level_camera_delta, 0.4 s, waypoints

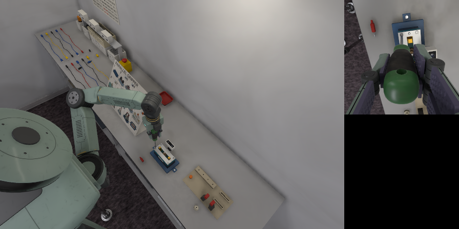R -63 859 508, 0 100 0, 84 0 54, 30. Base. Camera 1094, 2 81 59, 100 -3 0

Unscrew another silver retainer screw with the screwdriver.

R501501500500599500470 B500500500
